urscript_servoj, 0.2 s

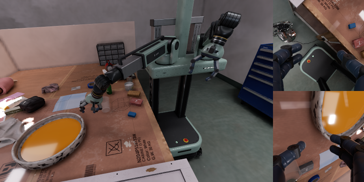R joints 54 81 137 -33 -68 42, 311 -737 142, -26 -50 -83, 13 -86 48, 47, tips 0 -34 146, 12 30 147, -12 30 146. L joints -30 109 27 17 -95 75, 426 -134 346, 4 -37 -93, -76 -62 21, 68, tips 0 46 146, 12 -40 147, -12 -40 147. Torso joints 670. Camera 933 -530 601, -85 12 -51, 17 98 -5
servoj([0.9385, 1.4157, 0.137, -0.5783, -1.1851, 0.7300]) # right
rq_move(161) # right
set_thumb([0.000, -0.034, 0.146]) # right
set_index([0.012, 0.030, 0.147]) # right
set_middle([-0.012, 0.030, 0.146]) # right
servoj([-0.5282, 1.8974, 0.027, 0.3023, -1.6587, 1.3080]) # left
rq_move(117) # left
set_thumb([0.000, 0.046, 0.146]) # left
set_index([0.012, -0.040, 0.147]) # left
set_middle([-0.012, -0.040, 0.147]) # left
set_torso([0.670])

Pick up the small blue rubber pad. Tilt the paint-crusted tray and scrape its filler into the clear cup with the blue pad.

servoj([0.9548, 1.3661, 0.136, -0.5380, -0.9157, 0.8303]) # right
rq_move(180) # right
set_thumb([0.000, -0.031, 0.145]) # right
set_index([0.012, 0.028, 0.146]) # right
set_middle([-0.012, 0.028, 0.146]) # right
servoj([-0.6352, 1.7979, 0.037, 0.3833, -1.5717, 1.0566]) # left
rq_move(126) # left
set_thumb([0.000, 0.047, 0.146]) # left
set_index([0.012, -0.037, 0.147]) # left
set_middle([-0.012, -0.037, 0.147]) # left
